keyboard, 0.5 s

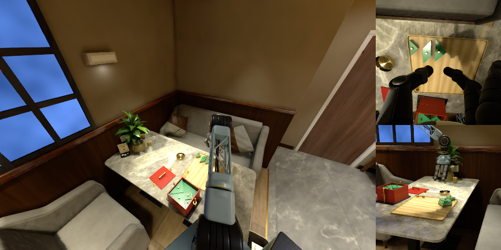R 242 916 987, 0 100 0, 87 0 -49, 24, tips 0 -25 175, 30 122 159, 0 23 178, -30 125 157. Base. Camera 1162, 0 55 84, 100 0 0

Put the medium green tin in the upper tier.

> f55
